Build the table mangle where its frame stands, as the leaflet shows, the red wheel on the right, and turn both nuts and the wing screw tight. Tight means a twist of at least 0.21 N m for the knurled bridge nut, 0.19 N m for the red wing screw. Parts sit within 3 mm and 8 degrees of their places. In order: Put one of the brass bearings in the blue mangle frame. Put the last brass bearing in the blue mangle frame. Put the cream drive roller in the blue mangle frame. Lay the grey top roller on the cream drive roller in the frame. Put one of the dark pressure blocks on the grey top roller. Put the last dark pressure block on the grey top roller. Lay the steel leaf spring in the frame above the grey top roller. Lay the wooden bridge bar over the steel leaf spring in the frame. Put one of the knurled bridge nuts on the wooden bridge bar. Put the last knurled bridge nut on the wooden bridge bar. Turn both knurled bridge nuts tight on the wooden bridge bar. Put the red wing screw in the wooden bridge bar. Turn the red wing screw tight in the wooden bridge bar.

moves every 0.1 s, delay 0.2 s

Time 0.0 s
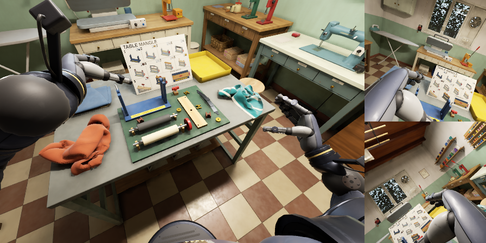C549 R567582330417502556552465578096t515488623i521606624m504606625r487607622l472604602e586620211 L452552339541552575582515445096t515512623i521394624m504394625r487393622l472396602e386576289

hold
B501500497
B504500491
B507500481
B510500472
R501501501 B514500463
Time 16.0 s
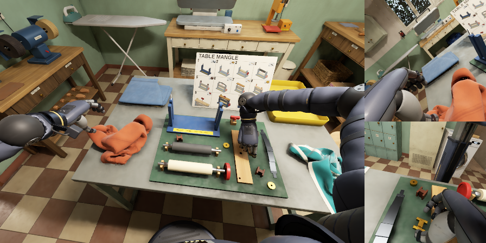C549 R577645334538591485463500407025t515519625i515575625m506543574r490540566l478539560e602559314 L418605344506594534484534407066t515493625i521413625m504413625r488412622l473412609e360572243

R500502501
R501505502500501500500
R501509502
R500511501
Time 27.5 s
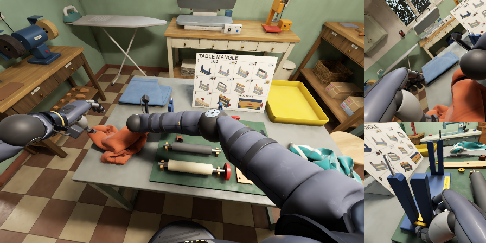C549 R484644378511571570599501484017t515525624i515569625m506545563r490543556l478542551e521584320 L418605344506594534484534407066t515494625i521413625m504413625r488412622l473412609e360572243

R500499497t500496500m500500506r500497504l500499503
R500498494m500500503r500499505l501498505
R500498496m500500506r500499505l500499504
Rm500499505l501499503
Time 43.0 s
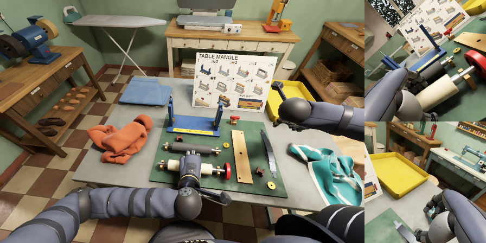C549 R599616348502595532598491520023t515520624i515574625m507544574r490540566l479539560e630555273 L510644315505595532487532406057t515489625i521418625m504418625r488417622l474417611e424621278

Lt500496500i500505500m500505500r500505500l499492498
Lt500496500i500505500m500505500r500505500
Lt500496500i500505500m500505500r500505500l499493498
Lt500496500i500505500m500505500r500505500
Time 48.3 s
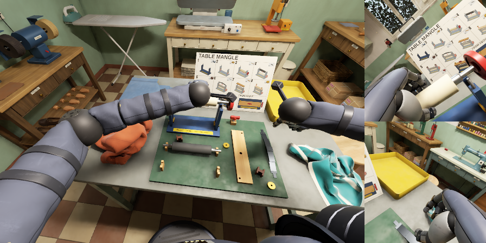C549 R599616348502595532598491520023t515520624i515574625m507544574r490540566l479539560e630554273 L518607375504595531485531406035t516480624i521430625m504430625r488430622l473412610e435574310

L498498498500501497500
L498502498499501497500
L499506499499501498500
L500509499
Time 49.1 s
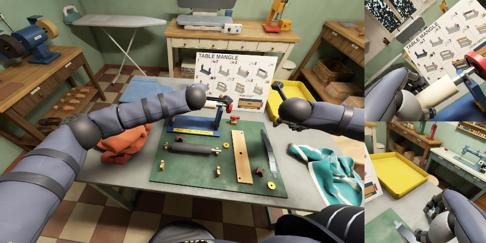C549 R599616347502595532598491520023t515520624i515574625m507544574r490540566l479539560e630554273 L517613375507595530485531406035t515480624i521430625m504430625r488430622l473412610e433578308

hold
hold
L500506499e500500500
L500515499e500505498
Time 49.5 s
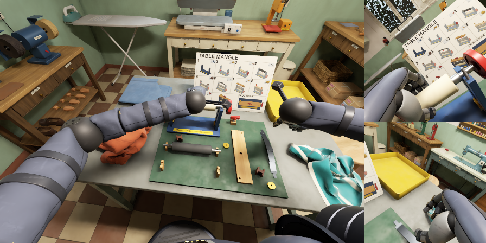C549 R599616347501595532597492521023t515520624i515574625m507544574r490540566l479539560e630555272 L517614375508595530485531406035t515480624i521430625m504430625r488430622l473412610e433579308

L500524499e501512496
L500531498e502516495
R499500499 L500534498e503517494
L500533499e504516494
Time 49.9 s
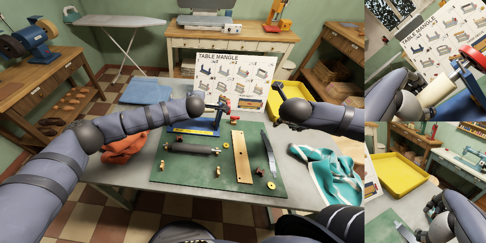C549 R599616347501595532597491521023t515520624i515574625m507544574r490540566l479539560e630555272 L517623375508595530485531406035t516479624i521429625m504429626r488430622l473412610e434584307

L500528499e503513494
L500520499e503510496
L500510498e501505498
L499506499t500466488i500519494m501510496r500505499e500503499
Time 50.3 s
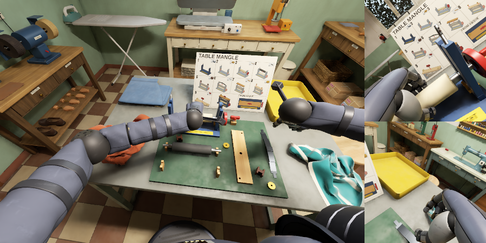C549 R599616347501595532597491521023t515520624i515574625m507544574r490540566l479539560e630555273 L518638375507595530485531406035t515479624i521429625m504429626r488430621l473412610e436590304

Lt500488498i500507499m500504499r500502500e500501499
Lt501501500i500499500m500499500r500499500l500499500
L500500499t500502500i500498500m500498500r500498500l500498499
Lt500503500i500497500m500497500r500497500l500497499
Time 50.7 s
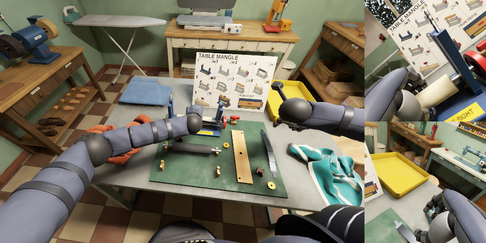C549 R599616348501595532597492521023t515520624i515574625m507544574r490540566l479539560e630555273 L517640375507595530485531406037t515481624i521429626m504429626r488429622l473412610e436591304

Lt500503500i500496500m500496500r500496500l500496498
Lt500510500i500488500m500489500r500489500l500490496
Lm500489500r500489500
Lt500506500i500493500
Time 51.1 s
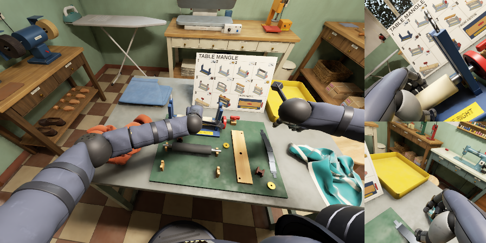C549 R599616348501595532597491521023t515520624i515574625m507544574r490540566l479539560e630555273 L518640375508595530485531406047t515485624i521423626m504423626r488423622l473410609e436591304

Lm500497500l499496498
Ll499499500
Ll499501500
Ll499502501
Lt500499500l500504502
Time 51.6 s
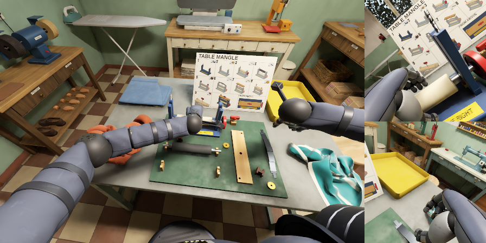C549 R599616348501595532597491521023t515520624i515574625m507544574r490540566l479539560e630555273 L518640375508595530485531406061t515491624i521416626m504415626r488415622l473405607e436591304

Ll500505502
Ll500504501
Ll500505501
Ll500503500
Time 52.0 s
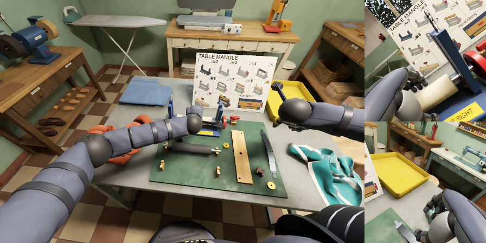C549 R599616348501595532597491521023t515520624i515574625m507544574r490540566l479539560e630555273 L518640375507595530485531406061t515491624i521416626m504415626r488415622l472410609e436591304

L500500500
hold
L500500500
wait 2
L499494498
L499488496
L497481491
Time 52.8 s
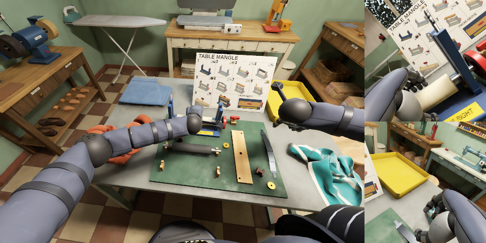C549 R599616348501595532597491521023t515520624i515574625m507544574r490540566l479539560e630555273 L517639374508595530485531406060t515491624i521416626m504415626r488415622l472413609e436591304

L496478485i500499500r500501500
L494482476499500500500t500495500i500501500m500502500e485493502
L491489468498500501500t500498500i500502500r500502500l500502500e482495500
L488495460t500494500e481502496
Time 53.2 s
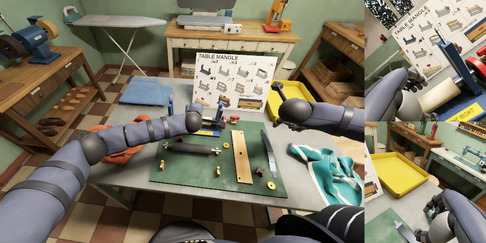C549 R599616348501595532597491521023t515520624i515574625m507544574r490540566l479539560e630555273 L516631368508595530485531406060t515490624i521415626m504415626r488416622l472413609e431588305

L487501454498499501500t500501500e481507493
L487506453497499502500e484509492
L488508456e487510492
L490511465498500501500e490510492
